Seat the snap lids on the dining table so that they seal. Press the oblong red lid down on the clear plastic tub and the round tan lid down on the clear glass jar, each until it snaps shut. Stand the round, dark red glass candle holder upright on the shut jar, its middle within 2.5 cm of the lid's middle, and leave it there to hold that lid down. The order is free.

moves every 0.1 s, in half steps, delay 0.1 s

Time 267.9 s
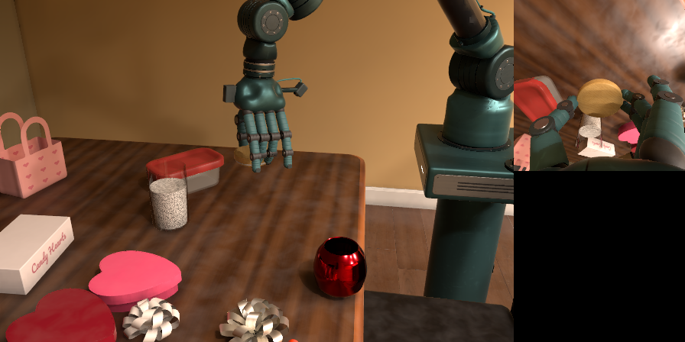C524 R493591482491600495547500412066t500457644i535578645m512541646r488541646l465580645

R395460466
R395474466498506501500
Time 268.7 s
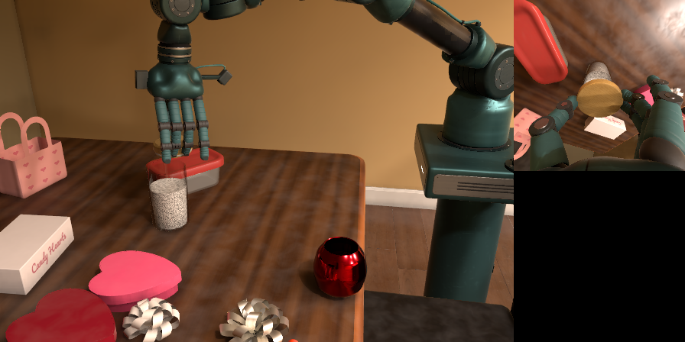C524 R457583471491599496542500409066t500457644i535577645m512540646r488541646l465578645

R493500498498500501500
R499500498
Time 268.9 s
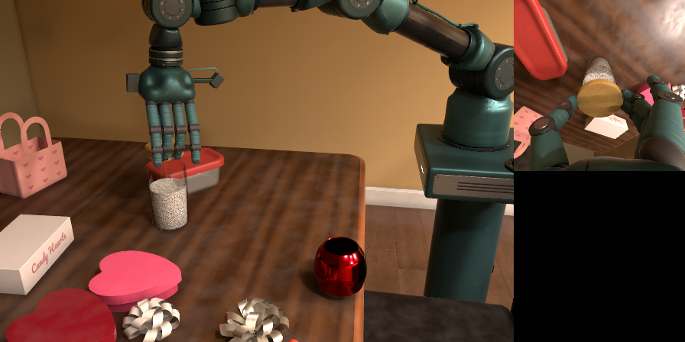C524 R454584470491599496542500409065t500457644i535577645m512540646r488541646l465578645

hold
hold
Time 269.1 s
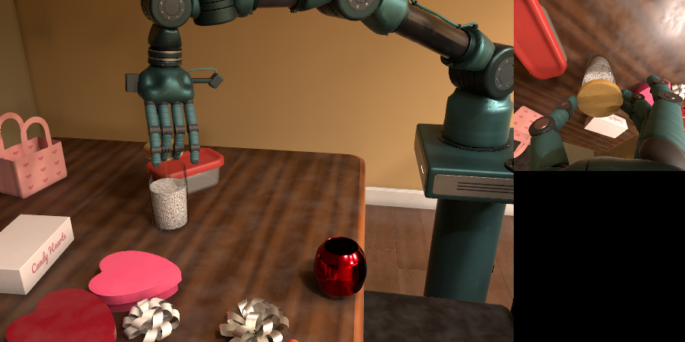C524 R454584470491599496542500409065t500457644i535577645m512540646r488541646l465578645

R501512502
R501524502497500500500
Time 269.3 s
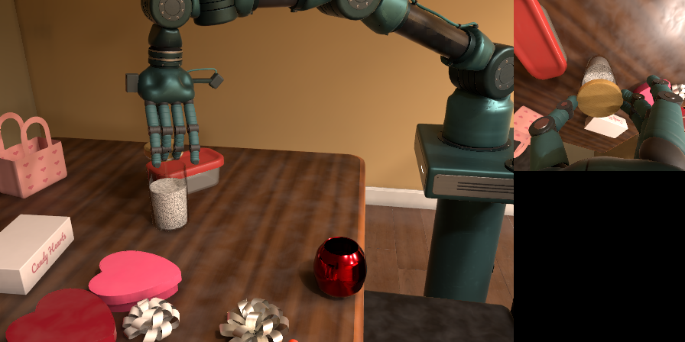C524 R454584470491599496542500409065t500457644i535577645m512540646r488541646l465578645

R501530502
R500526503
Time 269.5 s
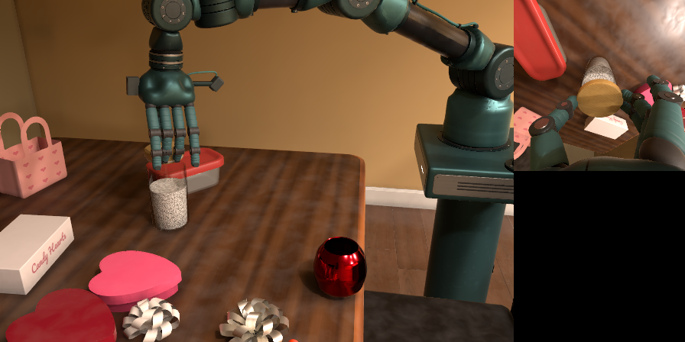C524 R454586470491599495542499409065t500457644i535577645m512540646r488541646l465578645

R500520500
R500516500
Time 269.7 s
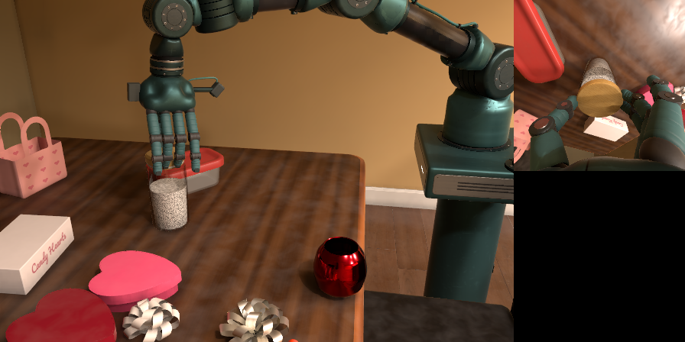C524 R454589470491599494542499409065t500457644i535577645m512540646r488541646l465578645

R500514500
R501514502
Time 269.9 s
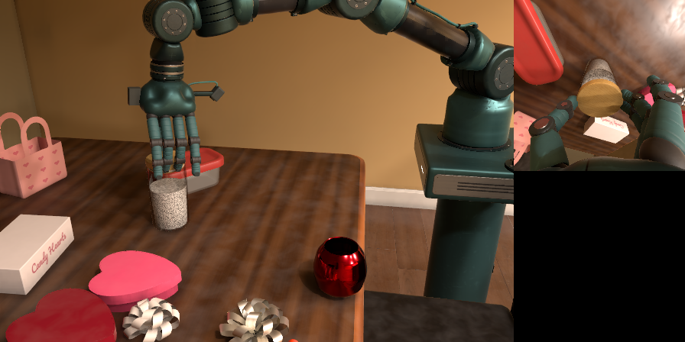C524 R454591470491599494542499409065t500457644i535577645m512540646r488541646l465578645

hold
R500504500
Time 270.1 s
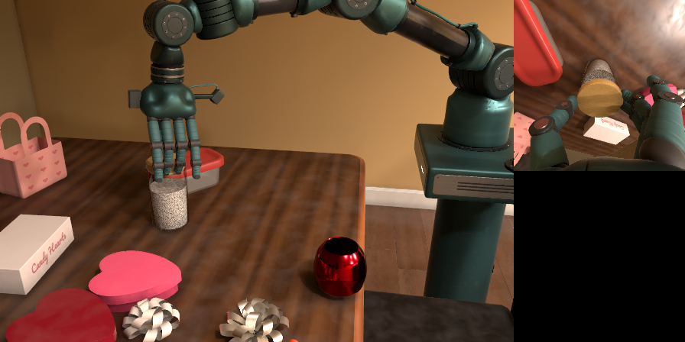C524 R454592471491599494542499409065t500457644i535577645m512540646r488541646l465578645

hold
hold
R500508500
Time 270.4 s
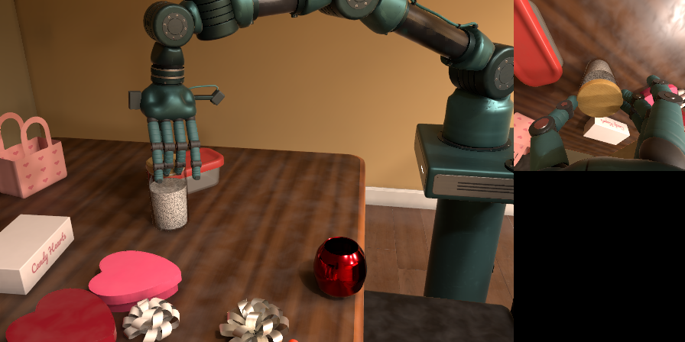C524 R454592471491599494542499409065t500457644i535577645m512540646r488541646l465578645

R500514500
R500516500
R500518500
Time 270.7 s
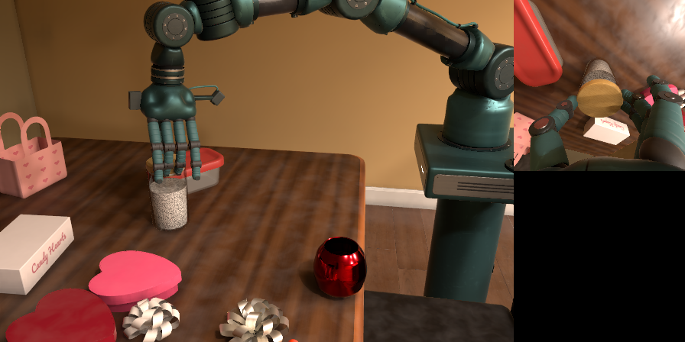C524 R454592471490599494542499409065t500457644i535577645m512540646r488541646l465578645

hold
hold
R502510499
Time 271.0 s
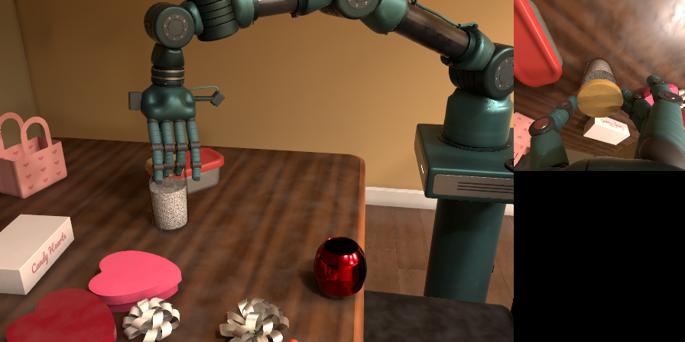C524 R454592471490599494542499409065t500457644i535577645m512540646r488541646l465578645

R502504499
R500502500
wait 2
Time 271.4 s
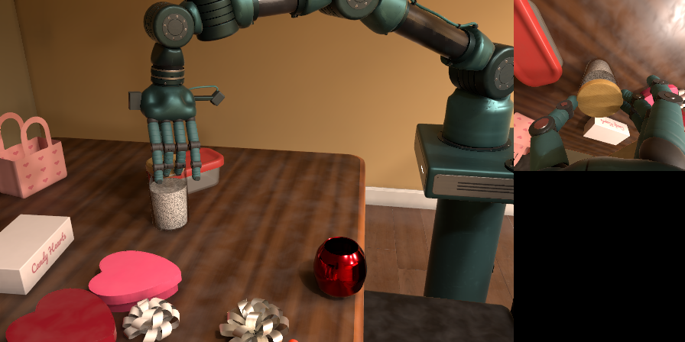C524 R454592471490599494542499409065t500457644i535577645m512540646r488541646l465578645

hold
Rt500519497m500485498r500484498
Rt500499500m500499500r500499500
Rm500501500r500501500
hold
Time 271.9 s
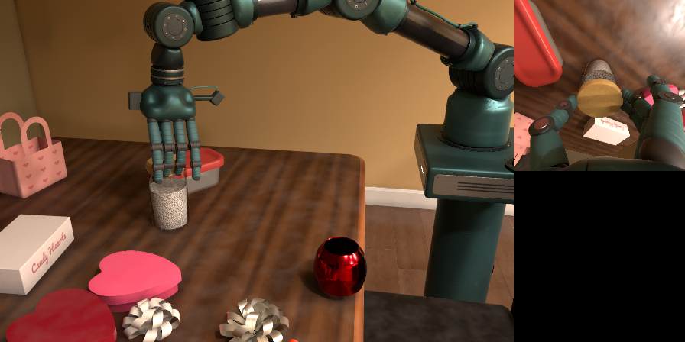C524 R454592470491599494542499409067t500456644i535577645m512541646r488542646l465578645

Rt500500501m500501500r500501500
Rt500499500i500502499m500501500r500501500l500502499
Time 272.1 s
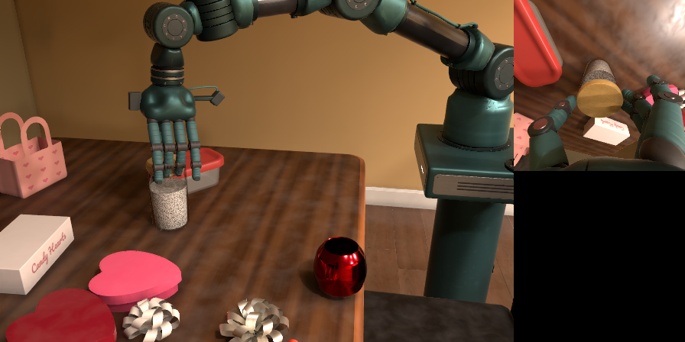C524 R454593471491599494542499409070t500455644i535577645m512542646r488543646l465578645

Rt500496500i500503499m500505500r500505500l500503499
Rt500491500i500512494m500509500r500508500l500512494
Rt500488500i500514492m500510500r500509500l500514492
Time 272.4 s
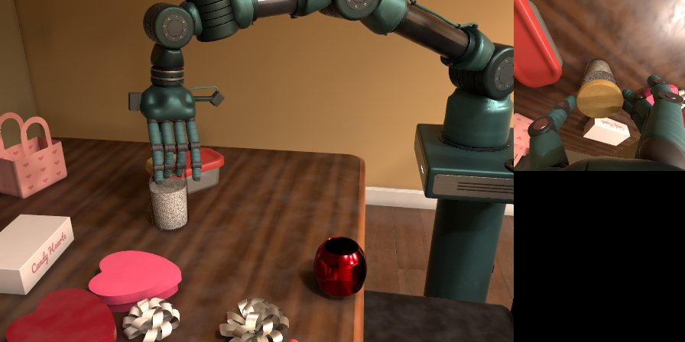C524 R454593471491599494542499409072t500454644i535579645m512544646r488545646l465579644

Rt500492500i500514492l500514492
Ri500513491l500512492
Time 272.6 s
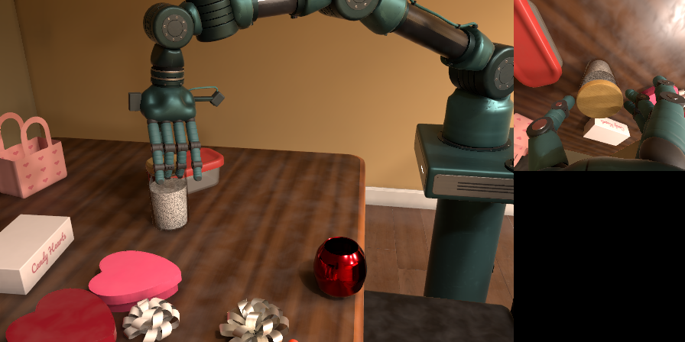C524 R454593471491599494542499409084t500448645i535587640m512550647r488551646l465588640

Ri500510492l500509493
R502484499l500506495
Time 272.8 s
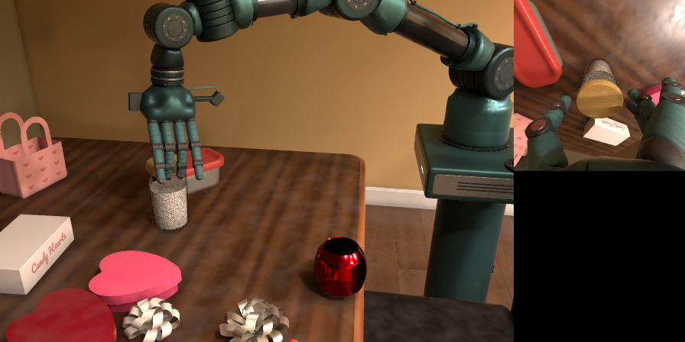C524 R454593471491599494542499409091t500444645i535596635m512553647r488553646l465597634

R503454498
R519436486
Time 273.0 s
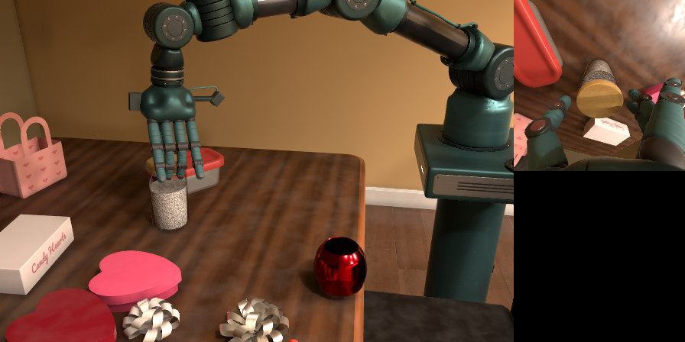C524 R454592471491599494542499409091t500444645i535598634m512554646r488553646l465599633

R548442467
R576464445501500502500
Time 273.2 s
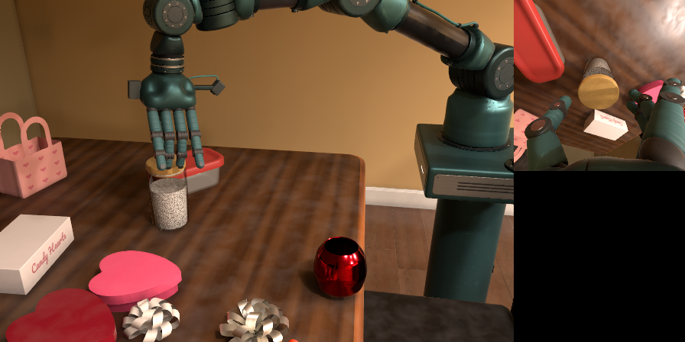C524 R455586470490599494542499409091t500444645i535597634m512554646r488553646l465602630

R589482436
R595498434
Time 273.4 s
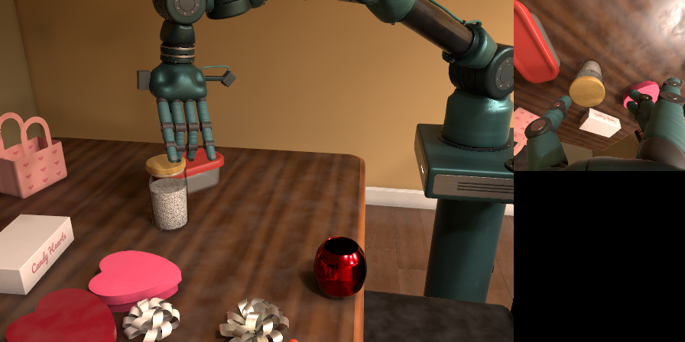C524 R462581465490599494542499409091t500444645i535597634m512554646r488553646l465602630

R595504434
R596508431
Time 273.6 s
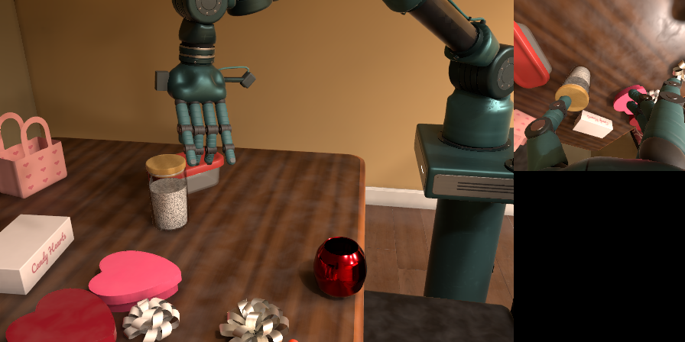C524 R471581458489599495541499409091t500444645i535597634m512554646r488553646l465602629

R594514432498500501500
R592518433
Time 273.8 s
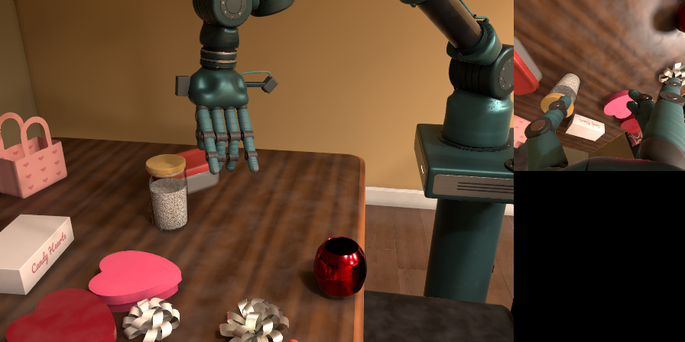C524 R480582451489599495542500409091t500444645i535597634m512554646r488553646l465602629

R594520435
R594522432500500500500
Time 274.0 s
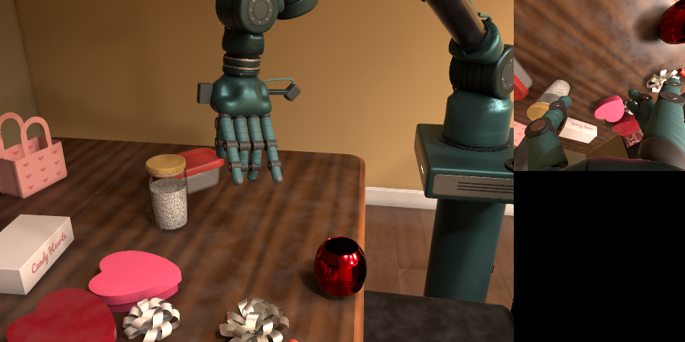C524 R489584445489599494541499409091t500444645i535597634m512554646r488553646l465602629

R592522433
R592522433
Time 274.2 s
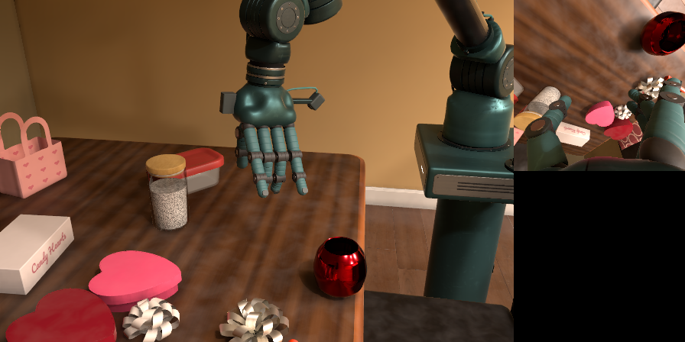C524 R499586438488599494541499409091t500444645i535597634m512554646r488553646l465602629

R594522432
R588522437500500503500
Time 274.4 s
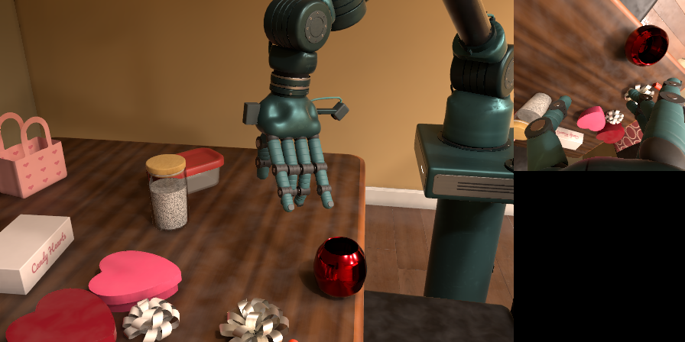C524 R508588431488599494541500409091t500444645i535597634m512554646r488553646l465602629

R581520442
R572516449
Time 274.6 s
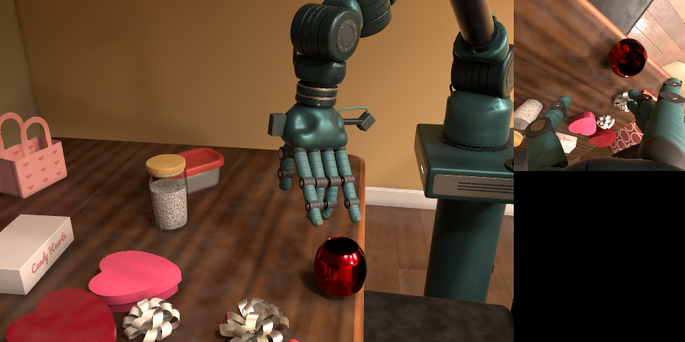C524 R517590425488599494541500409091t500444645i535597634m512554646r488553646l465602629

R562514456
R546512468
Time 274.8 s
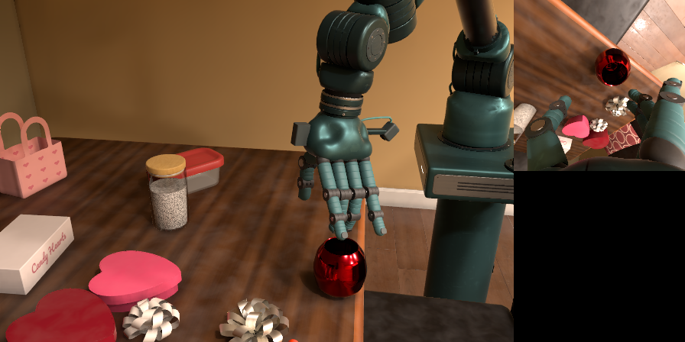C524 R524592420487599494541500409091t500444645i535597634m512554646r488553646l465602629

R522506483
R505502496
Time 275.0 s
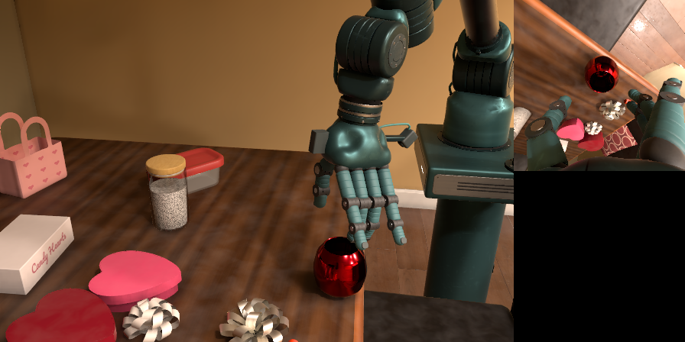C524 R529593416487599494541500409091t500444645i535597634m512554646r488553646l465602629

hold
hold
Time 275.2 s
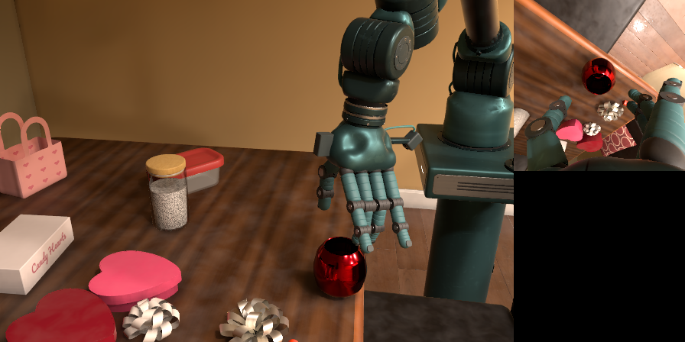C524 R530593416487599494541500409091t500444645i535597634m512554646r488553646l465602629

R500524500t500498500m500501500r500502500
R500548500t500497500m500503500r500504500
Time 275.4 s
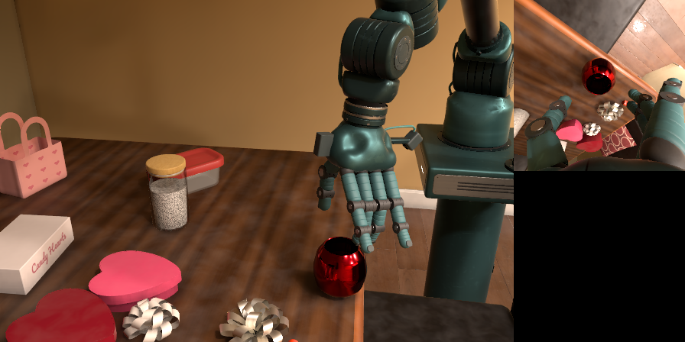C524 R530593416487599494541500409091t500444645i535597634m512554646r488554646l465602629

R500566500t500497500r500503500
R499564498
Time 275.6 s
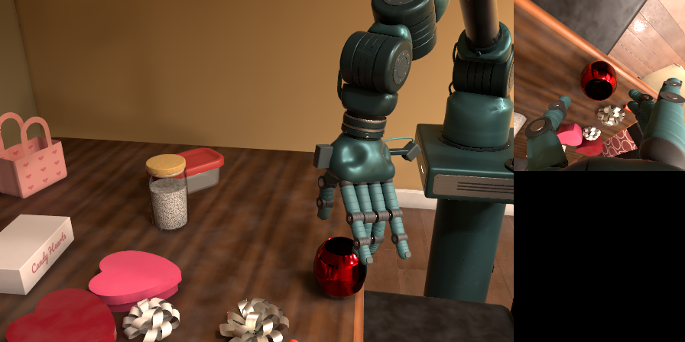C524 R530599416487599494541500409094t500443645i535597634m512555647r488556646l465602629

R500562500
R500554500m500501500
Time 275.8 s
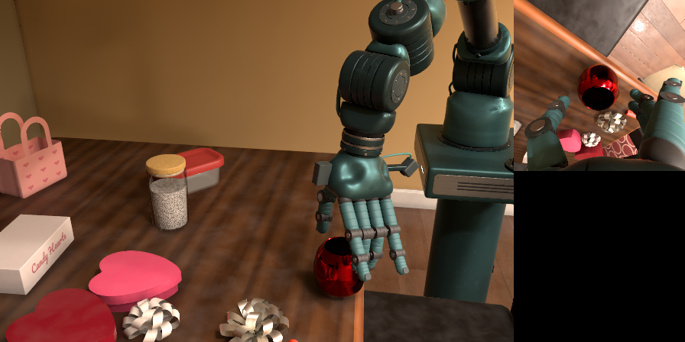C524 R530606415487599494541500409096t500442645i535597634m512556647r488556646l465602629

R500546500
R500536500
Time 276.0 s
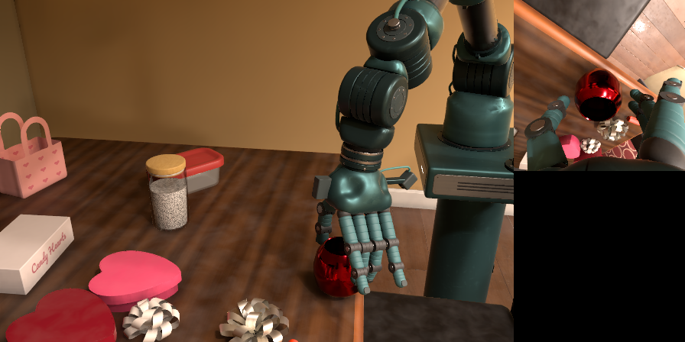C524 R530611415487599494541500409096t500442645i535597634m512556647r488556646l465602629

R500522500
R500508500
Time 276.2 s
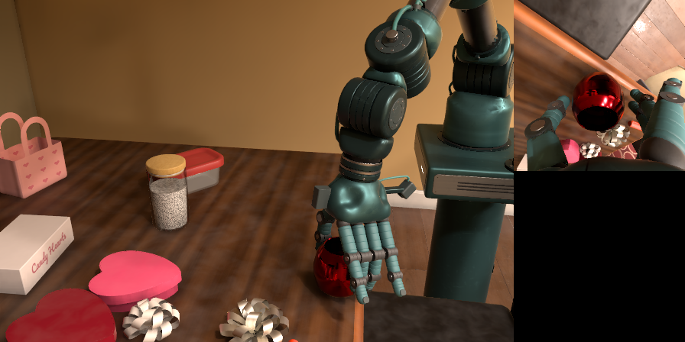C524 R530614415487599494541500409096t500442645i535597634m512557647r488556646l465602629

hold
hold
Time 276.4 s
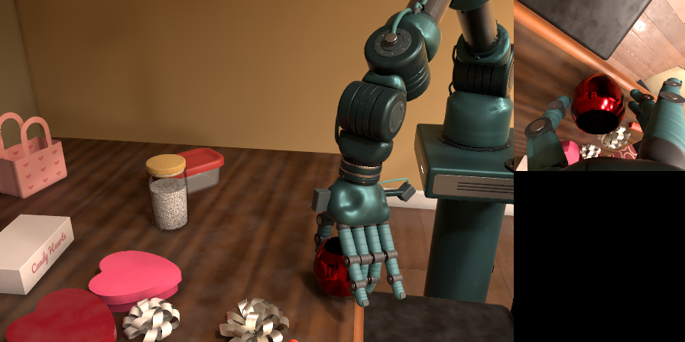C524 R530615415487599494541500409097t500442645i535597634m512557647r488556646l465602629

Rt500503500i500505495m500496500r500496500
Rt500507500m500493500r500493500
Rt500510500m500490500r500490500
Rt500510500m500489500r500489500
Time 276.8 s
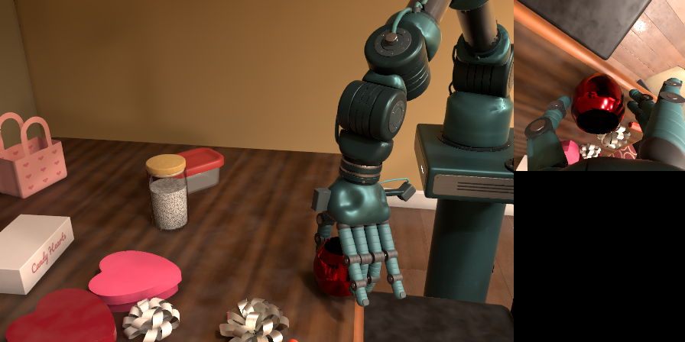C524 R530615415487599494541500409091t500443645i535598634m512553647r488553646l465602629

Rt500508500m500495500r500495500
Rt500494500m500495500r500495500
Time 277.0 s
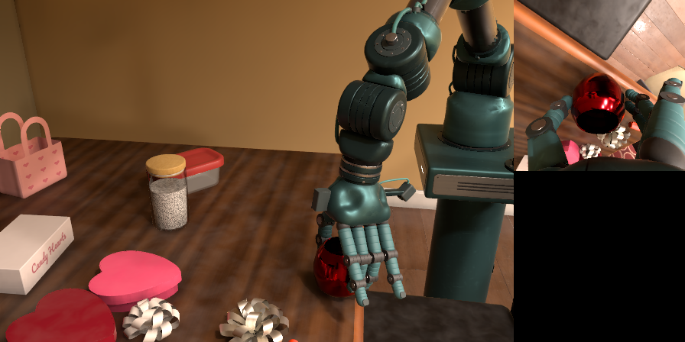C524 R530615415487599494541500409080t500448645i535598633m512547647r488547646l465602629

Rt500502500i500504497m500495500r500494500l500499501
Rt500511500i500501499m500489500r500489500l500496503
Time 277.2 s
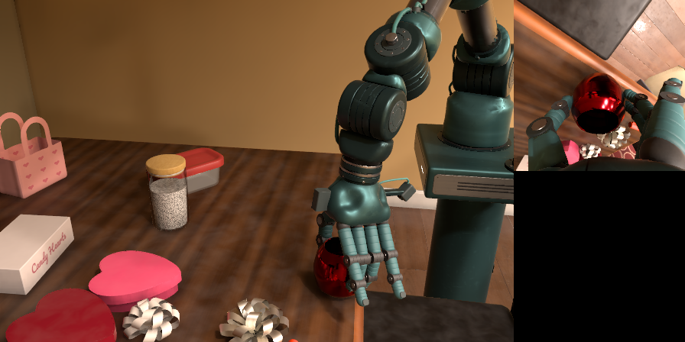C524 R530615415487599494541500409080t500447645i535598633m512545647r488545646l465602629

Rt500520499i500497502m500485499r500485499l500493506
Ri500493505l500494505
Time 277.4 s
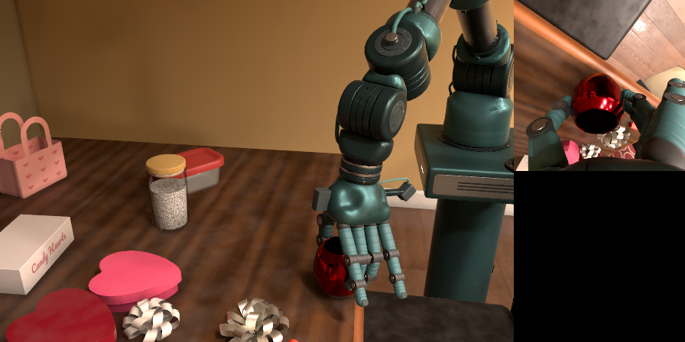C524 R530615415487599494541500409076t500448645i535599633m512543647r488543647l465600632

R497486502t500523498i500494505m500482498r500482498l500494505
R492458506i500493505l500494505
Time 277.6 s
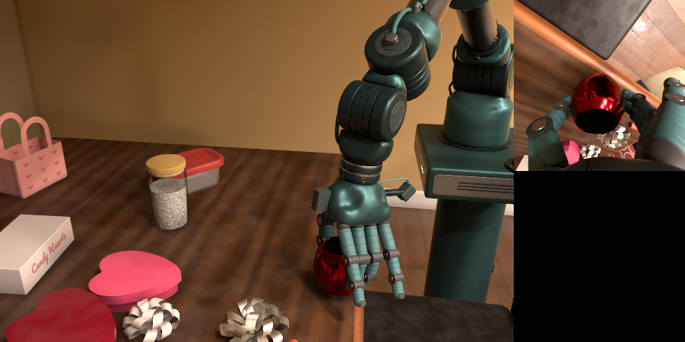C524 R530615415487599494541500409075t500449645i535595636m512543647r488543647l465596635

R476434518i500493504l500494504
R454428535i500495503r500482498
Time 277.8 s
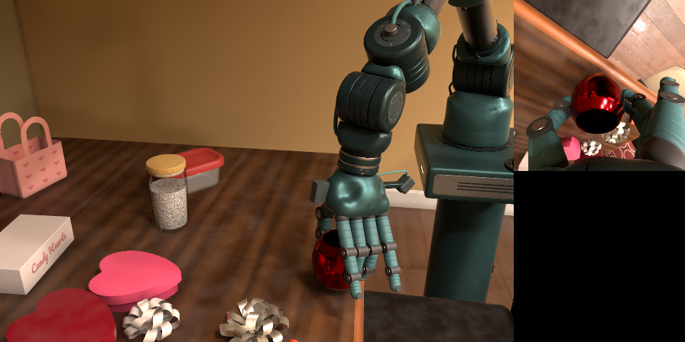C524 R529610416487599494541500409075t500449644i535591639m512543647r488543647l465592638

R432432549i500494503l500496502
R422440553i500493504l500495503
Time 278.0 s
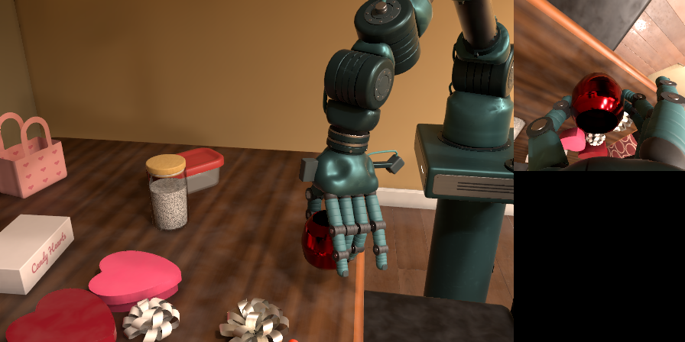C524 R524603420487599494541500409075t500449644i535587640m512543647r488543647l465589640

R419446555l500494503
R419450558i500495503l500494503
